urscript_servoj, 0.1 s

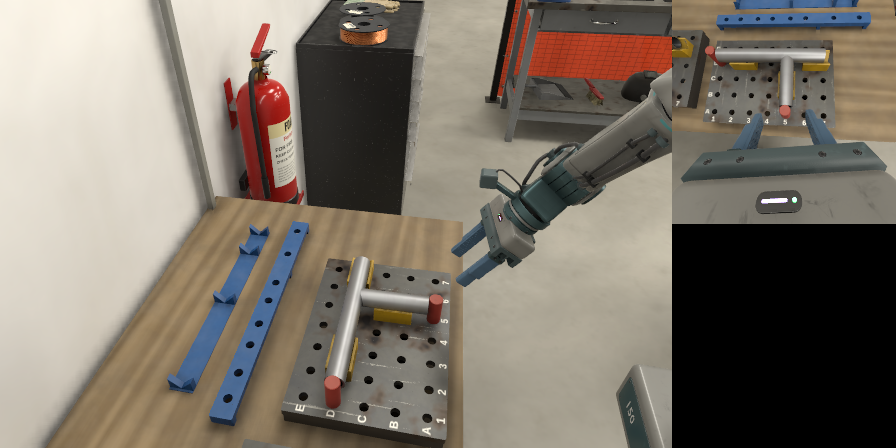R joints -12 22 -63 134 -96 -48 -122, 440 -211 1031, 58 9 -81, 15 -99 0, 61. Torso joints 567. Base. Camera 498 406 1597, 20 -75 -63, -97 -23 -2
servoj([-0.2106, 0.3923, -1.0916, 2.3426, -1.6810, -0.8439, -2.1227])
rq_move(113)
set_torso([0.567])
set_base([0.000, 0.000, 0.0000])

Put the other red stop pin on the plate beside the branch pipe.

servoj([-0.2438, 0.3432, -1.1251, 2.3332, -1.7520, -0.8259, -2.0617])
set_base([0.000, 0.000, -0.0004])
